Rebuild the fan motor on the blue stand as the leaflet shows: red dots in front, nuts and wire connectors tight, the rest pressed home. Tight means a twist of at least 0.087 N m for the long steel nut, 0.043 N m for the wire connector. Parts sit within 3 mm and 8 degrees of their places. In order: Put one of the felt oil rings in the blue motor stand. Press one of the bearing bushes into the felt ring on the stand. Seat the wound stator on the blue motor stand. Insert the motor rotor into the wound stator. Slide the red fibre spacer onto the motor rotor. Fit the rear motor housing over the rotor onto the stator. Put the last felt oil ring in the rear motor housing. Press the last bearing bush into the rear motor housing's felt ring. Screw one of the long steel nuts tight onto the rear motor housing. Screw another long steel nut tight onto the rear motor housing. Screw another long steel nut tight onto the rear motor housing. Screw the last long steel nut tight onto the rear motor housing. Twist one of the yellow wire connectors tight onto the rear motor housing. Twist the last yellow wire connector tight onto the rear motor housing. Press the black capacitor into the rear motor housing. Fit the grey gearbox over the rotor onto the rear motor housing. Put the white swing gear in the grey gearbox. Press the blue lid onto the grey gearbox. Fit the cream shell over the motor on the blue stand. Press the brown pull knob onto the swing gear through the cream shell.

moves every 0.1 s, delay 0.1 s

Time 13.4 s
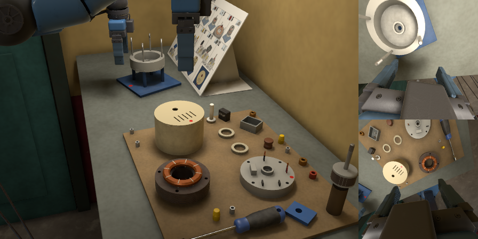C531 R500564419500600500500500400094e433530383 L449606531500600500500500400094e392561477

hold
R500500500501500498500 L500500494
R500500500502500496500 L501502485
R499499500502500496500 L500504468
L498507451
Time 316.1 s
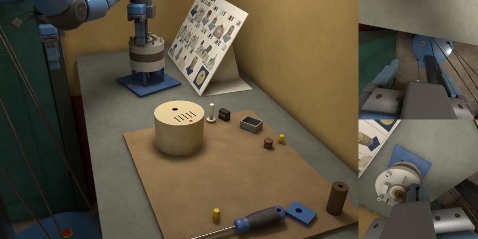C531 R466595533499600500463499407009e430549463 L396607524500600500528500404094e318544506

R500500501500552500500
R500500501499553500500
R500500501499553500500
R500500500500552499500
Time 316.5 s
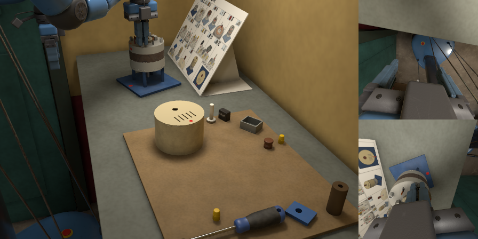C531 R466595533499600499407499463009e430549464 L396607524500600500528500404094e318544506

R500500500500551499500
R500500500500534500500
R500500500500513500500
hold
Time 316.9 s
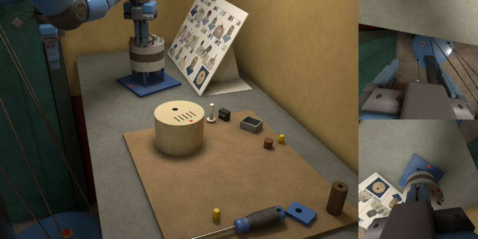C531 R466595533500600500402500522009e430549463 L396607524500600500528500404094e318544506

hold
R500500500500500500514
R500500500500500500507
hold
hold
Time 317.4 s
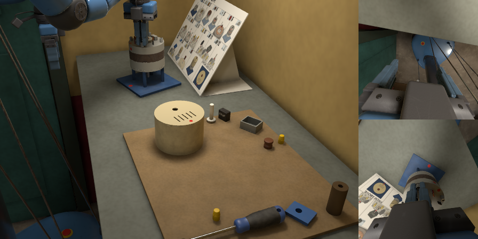C531 R466595533500600500403500523017e430549463 L396607524500600500528500404094e318544506

R500500500500498500500
R500499500500482500500
R500499500500461500500
R500499500500450500500
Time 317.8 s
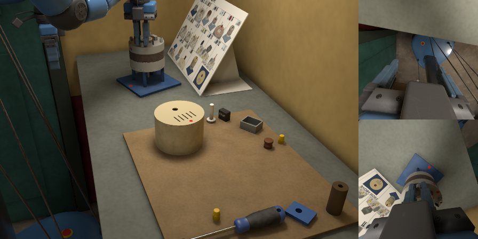C531 R466595533500600499400500503016e430549463 L396607524500600500528500404094e318544506

R500500500500448501500
R500500500500447501500
R500500500501447500500
R499500500501448500500
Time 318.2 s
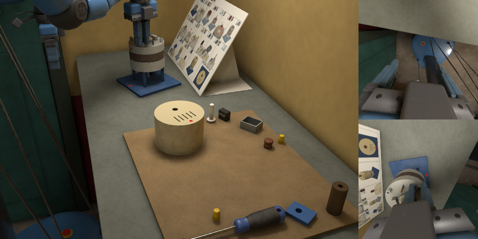C531 R466595533499600499428499430016e430549464 L396607524500600500528500404094e318544506

R499500499500448500500
R500500499500448500500
R500500500500447500500
R500499500500447501500
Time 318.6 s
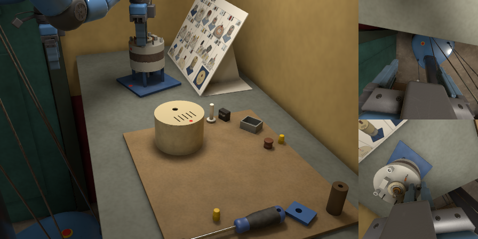C531 R466595533500600500490500400016e430549463 L396607524500600500528500404094e318544506

R500499500500448501500
R500500500500448500500
R500500500500448500500
R500500500500447500500
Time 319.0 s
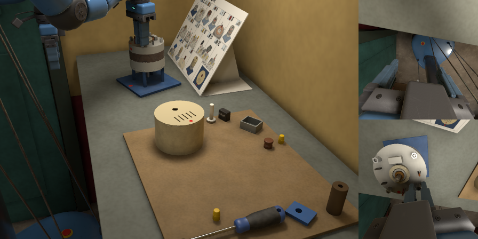C531 R466595533500600499572500431016e430549463 L396607524500600500528500404094e318544506

R500499500501448500500
R500500500501448500500
R501500500500448500500
R501500500500447500500
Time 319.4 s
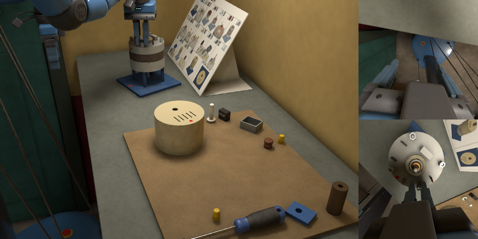C531 R466595533500600500600500504016e430549463 L396607524500600500528500404094e318544506

R500499500500447500500
R499499500500448500500
R499499500500448500500
R500500500500447500500
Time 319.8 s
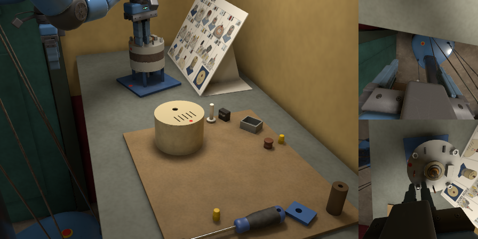C531 R466595534500600500566501575016e430549463 L396607524500600500528500404094e318544506

R500500501500447500500
R500500501500448501500
R500500500500450501500
R501500499501466500500
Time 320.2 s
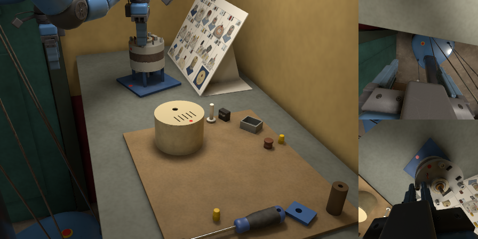C531 R466595534499600499492501600016e430549464 L396607524500600500528500404094e318544506

R500500499501486500500
hold
R500499500500500500484
hold
hold
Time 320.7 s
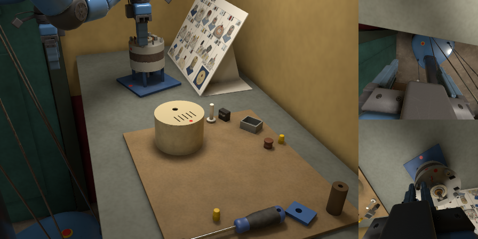C531 R466595534499600500470500596016e430549463 L396607524500600500528500404094e318544506

hold
hold
hold
R500500501500502500500
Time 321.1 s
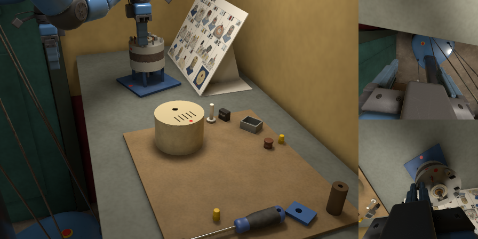C531 R466595533499600500471500596009e431549464 L396607524500600500528500404094e318544506

R500500501500517500500
R499500501500537500500
R499500501500548499500
R499500501500550499500
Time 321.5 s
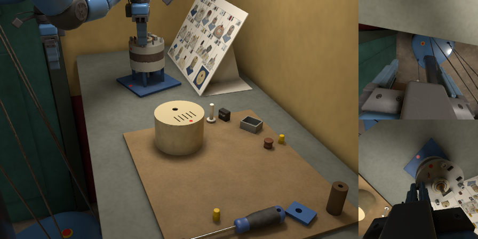C531 R466595533499600500508500600009e431549464 L396607524500600500528500404094e318544506

R499500501500550500500
R499499501500550500500
R499499501500550500500
R499499501500550500500
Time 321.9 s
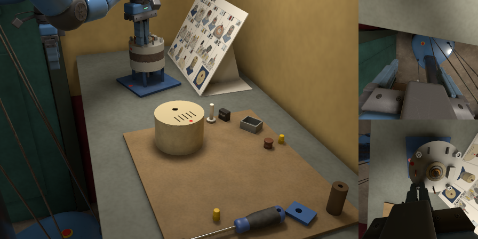C531 R466595533500600500574501567009e430549463 L396607524500600500528500404094e318544506

R499499501500550500500
R500499501500550500500
R500499501500550500500
R500499501500550500500
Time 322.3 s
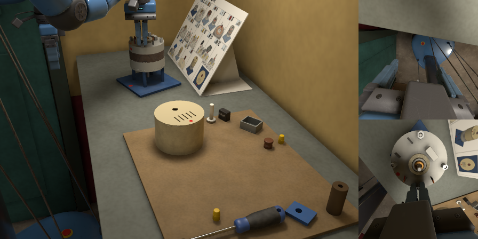C531 R466595533500600500600500498009e430549463 L396607524500600500528500404094e318544506

R500499501500550500500
R500499501500550500500
R500499501500550500500
R500499501500550499500
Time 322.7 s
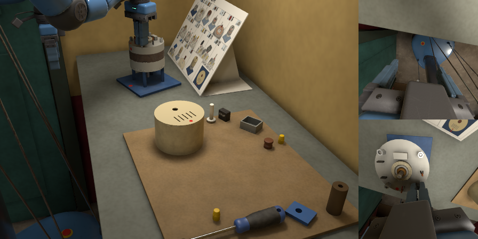C531 R466595533499600500577500436009e430549463 L396607524500600500528500404094e318544506

R501499501499550499500
R501499501500550500500
R501499501500550500500
R501499501500549499500
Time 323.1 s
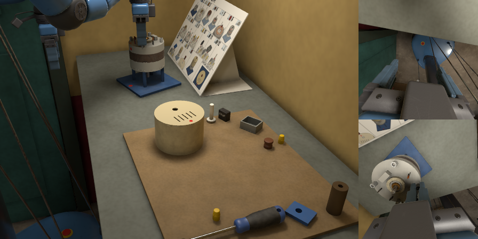C531 R466595533499600499501499400009e430549463 L396607524500600500528500404094e318544506

R501499500500549499500
R501499500500548499500
R500500500500533500500
R500500500500513500500
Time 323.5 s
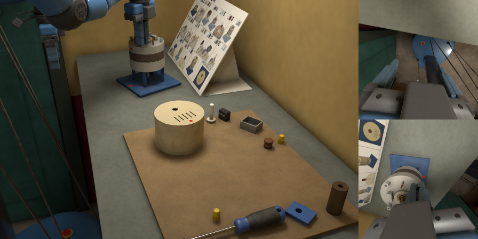C531 R466595533500600499436499423009e430549463 L396607524500600500528500404094e318544506

R500500500500503500500
hold
R500500500500501500514
R500499500500501500507
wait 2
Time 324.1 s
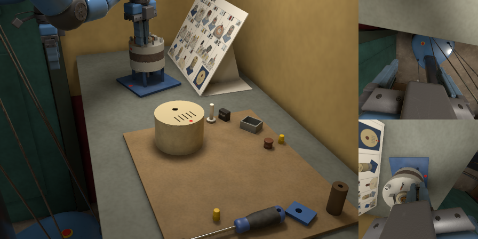C531 R466595533499600500432499427009e430549463 L396607524500600500528500404094e318544506

hold
hold
hold
hold
R504492498500499500500
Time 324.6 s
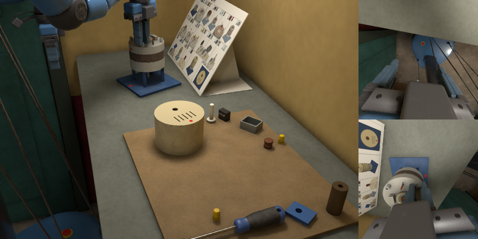C531 R466595533500600500431499427016e430549463 L396607524500600500528500404094e318544506

R511482496500497500514
R526476491500494500500
R542474484500491500500
R552475478500489500500
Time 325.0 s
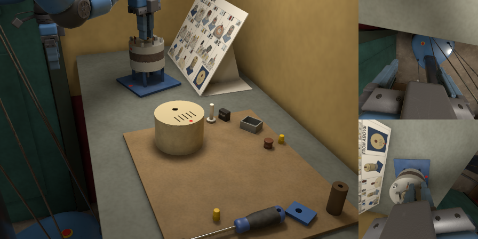C531 R470590532500600500434500425016e433548464 L396607524500600500528500404094e318544506

R556478472500488500500
R557481468500488500500
R556484467500488500500
R554486465500487500500
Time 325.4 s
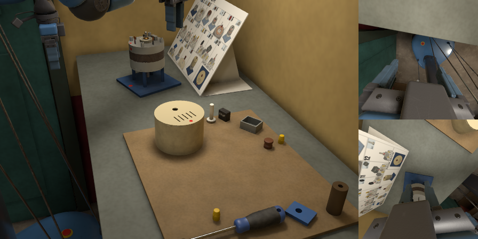C531 R496578520499600500450500414030e446543462 L396607524500600500528500404094e318544506

R552489462499487499500
R551491460499488499500
R548492459500488500500
R546494456500488500500
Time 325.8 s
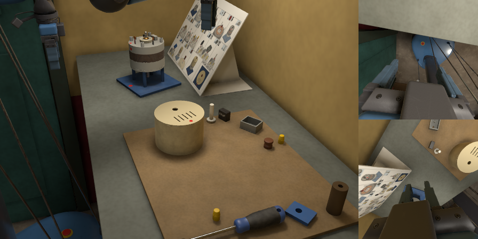C531 R520573504499600500467499406030e459537457 L396607524500600500528500404094e318544506

R545495453500488499500
R544495451500488499500
R541496450500488499500
R538497449500488499500
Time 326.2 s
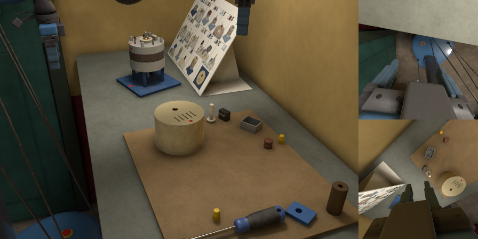C531 R540571483499600500485500401030e471530449 L396607524500600500528500404094e318544506

R535497447500488500500
R532498446500489500500
R527500448500490499500
R519504460500492499500
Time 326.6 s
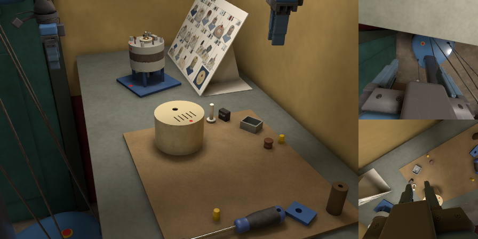C531 R557570460499600500503500400030e481522438 L396607524500600500528500404094e318544506

R511506475499495499500
R505504489
hold
R500499501500500500500
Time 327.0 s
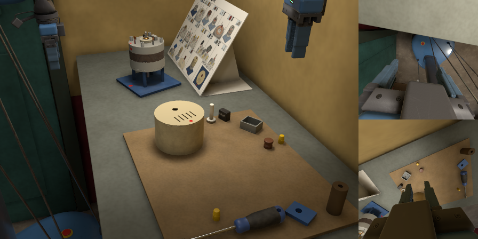C531 R563572447500600500512500401030e484519432 L396607524500600500528500404094e318544506

hold
hold
hold
R499503500 L500502500
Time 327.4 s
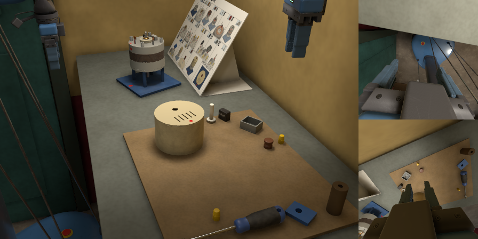C531 R563572448500600500512500401030e485519432 L396607525500600500528500404094e318544506

R499508500e499509500 L500508500e500508500
R500513501e500515500 L500513500e500515501
R500517501e500519500 L500517500e500519500
R500521500e500520500 L500521500e500519500
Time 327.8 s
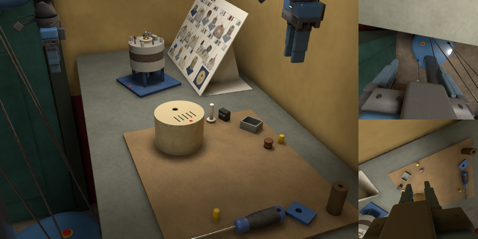C531 R563576448500600500512500401030e484522432 L396611524500600500528500404094e318548506

R500526500e499521500 L500526500e500520500
R500523500e500520500 L500524500e500520500
R500519500e500520500 L500520500e500520500
R500519500e500520500 L499518500e500520500
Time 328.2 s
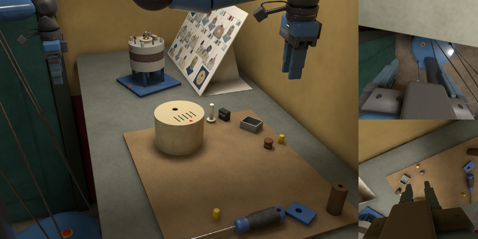C531 R563586448500600500512500401030e484531432 L396621524500600500528500404094e318556506

R500520500e500521500 L499519500e500520500
R500520500e500521500 L500521500e500521500
R500520500e500521500 L500521500e500521500
R500521500e500522500 L500521500e500521500
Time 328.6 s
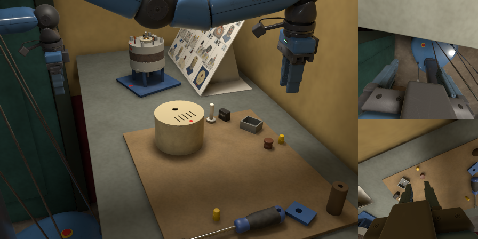C531 R563595448500600500512500401030e484540432 L396630524500600500528500404094e318566506

R500521500e500522500 L500521500e500521500
R499521500e500522500 L500521500e500521500
R499520500e500521500 L500520500e500520500
R500520500e500520500 L500519500e500520500
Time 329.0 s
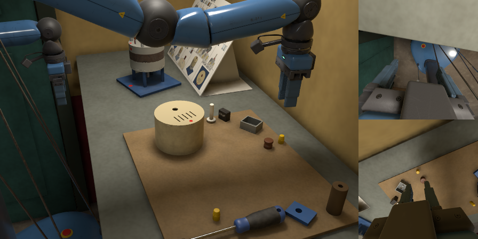C531 R563604448500600500512500401030e484550432 L396640524500600500528500404094e318575506

R500520500e500520500 L500520500e500520500
R500519499e500520500 L500519500e500520500
R500519500e500520500 L500519500e500520500
R500519500e500520500 L500519500e500520500
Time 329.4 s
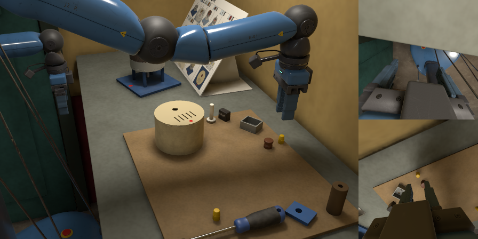C531 R563613448500600500512500401030e484559432 L396649524500600500528500404094e318584506

R500519500e500520500 L500519500e500520500
R500516500e500520500 L500516500e499520500
R500512500e500518500 L500512500e499518500
R500506500e500510500 L499507500e499510500
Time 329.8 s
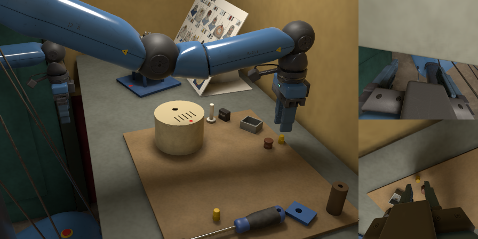C531 R563622448500600500512500401030e484568432 L396657524500600500528500404094e318593506

hold
hold
hold
hold
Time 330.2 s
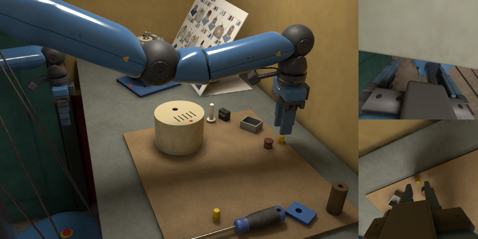C531 R563623448500600500512500401030e484570432 L396659524500600500528500404094e318595506

hold
R501508500
R502515501
R501517501
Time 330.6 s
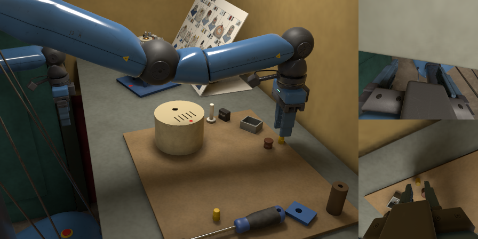C531 R563626448500600500512500401030e485570432 L396659524500600500528500404094e318596506

R500516500500500500477
R500510500
R501503500
R500500500
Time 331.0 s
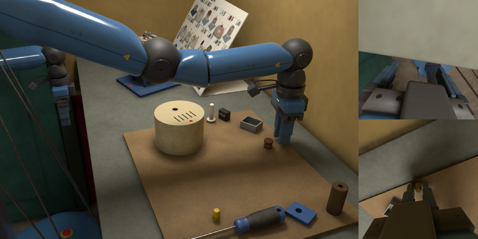C531 R563631448500600500512500401016e485569432 L396659524500600500528500404094e318596506

hold
hold
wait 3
R500499500 L500498500
R500495500e500496500 L500495500e500495501
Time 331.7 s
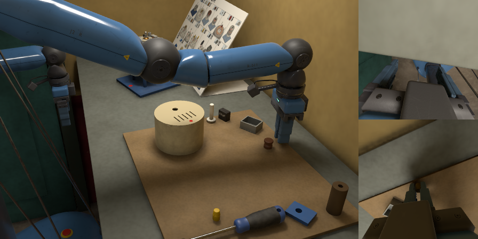C531 R563631448500600500512500401014e485569432 L396659524500600500528500404094e318596506

R500489500e499490500 L500490500e500489501
R500484500e499484500 L500485500e500483501
R499480500e500481500 L500480500e500481500
R499476500e499481500 L500476500e500480500
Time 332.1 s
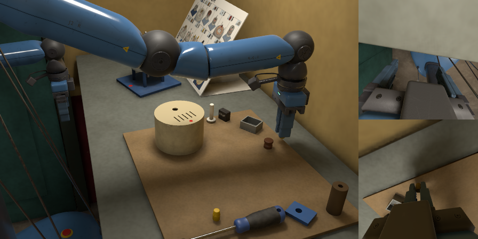C531 R563626448500600500512500401014e485565432 L396653524500600500528500404094e318591506

R500475500e499481500 L500475500e500480500
R500479500e500481500 L500478500e500480500
R500480500e500480500 L499480500e500480500
R500480500e500481500 L499480500e500480500
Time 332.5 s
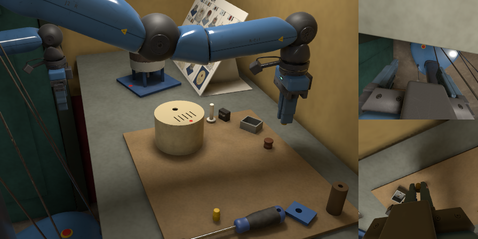C531 R563615448500600500512500401014e485557432 L396643524500600500528500404094e318582506

R500481500e500481500 L500481500e500481500
R500482500e500481500 L500482500e500481501
R500480500e500481500 L500481500e500481501
R500480500e500481500 L500481500e500481500
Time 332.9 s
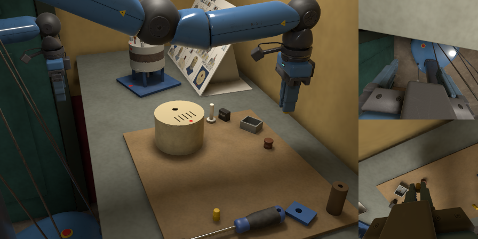C531 R563607448500600500512500401014e485548432 L396634524500600500528500404094e318574506

R500482500e500481500 L500482500e500481500
R500481500e500482500 L500481500e500481500
R500481500e499482500 L500481500e500481500
R500481500e499481500 L500481500e500480500
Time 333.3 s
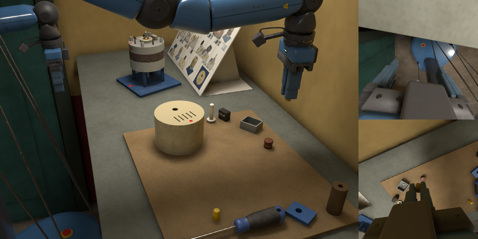C531 R563598448500600500512500401014e485539432 L396626524500600500528500404094e318566506

R500481500e500481500 L500481500e500480500
R500481500e500481500 L500482500e500480500
R500481500e500481500 L500481500e500480500
R500481500e499481500 L500480500e500480500
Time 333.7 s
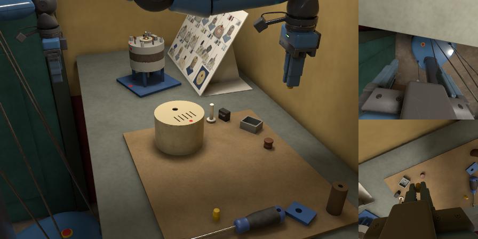C531 R563590448500600500512500401014e485531432 L396617524500600500528500404094e318557506

R500480500e499481500 L500480500e500480500
R500481499e499481500 L499482500e500480500
R500485499e500481500 L499485500e500480500
R500490500e500484500 L500490500e500484500
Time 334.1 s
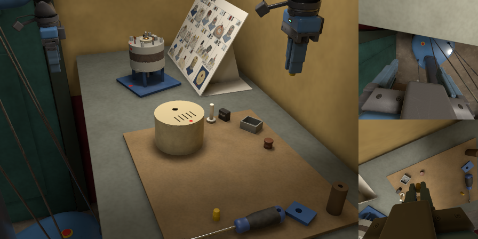C531 R563581448500600500512500401014e485522432 L396609524500600500528500404094e318548506

R499495500e499493500 L500495500e500492501
hold
hold
hold
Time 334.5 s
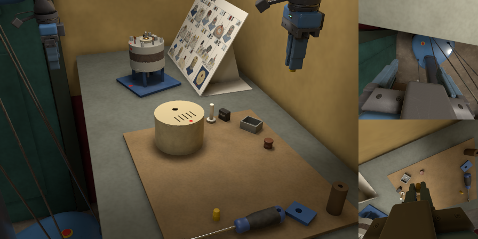C531 R563580448500600500512500401014e485518432 L396607524500600500528500404094e318544506

R498494505500495500500
R494490512500489500500
R487490521500480500500
R481491529500471500500
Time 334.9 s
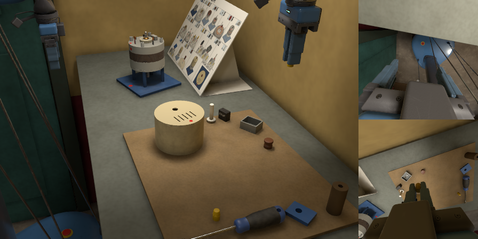C531 R562578450500600500520500402014e484520433 L396607524500600500528500404094e318544506

R478493534500466500500
R476494536500464500500
R475496536500464500500
R475498535500464501500
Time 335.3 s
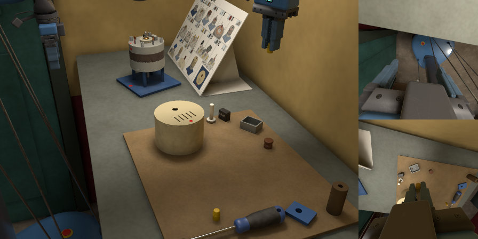C531 R553574464501600500564500423014e477527440 L396607525500600500528500404094e318544506

R474500534500463501500
R474500534500463500500
R472501535500464500500
R471501535500464500500
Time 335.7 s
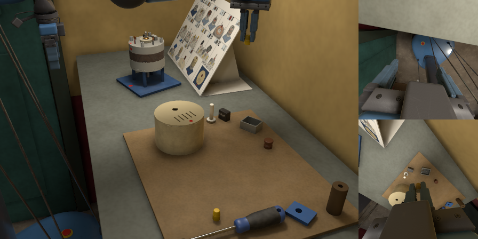C531 R540574482501600500597499477014e470533446 L396607524500600500528500404094e318544506

R470502533500464500500 L500500500
R471501532500464501500
R471502531500463501500
R471504531500463500500
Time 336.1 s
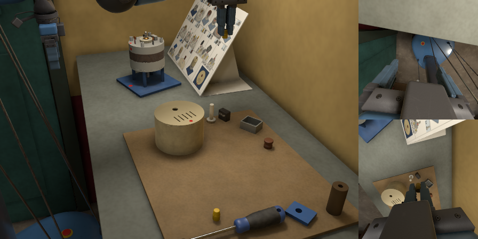C531 R526575497500600500595500532014e463536453 L396607525500600500528500404094e318544506

R471504531500464500500
R471503530500464500500
R469503529500463500500
R468504528500463500500
